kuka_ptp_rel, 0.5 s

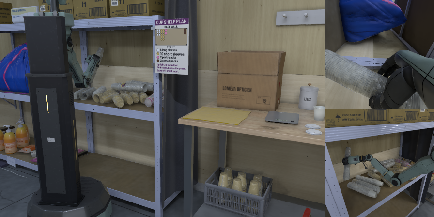R joints 2 36 88 39 -50 -89, 888 70 1101, 90 -11 -42, 28 90 34, 60, tips 19 18 149, 26 96 150, 5 97 149, -16 98 145. Torso joints 603. Base. Camera -1814 -900 1326, 97 11 -23, 11 -99 -1

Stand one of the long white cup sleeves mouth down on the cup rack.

PTP_REL {A1 -6.11, A2 9.02, A3 -24.09, A4 5.92, A5 5.54, A6 -31.91}
GRIP(45.4)
